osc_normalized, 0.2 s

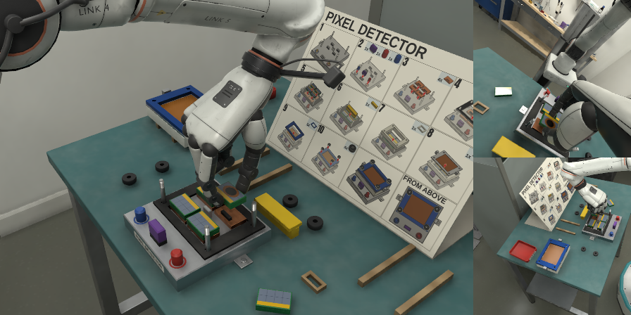R 536 -101 88, 0 0 -100, -97 24 0, 13, tips 21 43 176, 22 90 177, 10 64 90, -14 61 80, -31 59 73. Base. Camera 68 -517 611, 61 52 -59, 64 -77 -2

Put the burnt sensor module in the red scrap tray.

[-0.003, 0.002, 0.034, 0.005, 0.005, 0.000, 1.00, 0.000, 0.000, 0.000, 0.000, 0.000, 0.000, 0.000, 0.000, 0.000, 0.000, 0.000, 0.000, 0.000, 0.000, 0.000, 0.000, 0.000, 0.000]
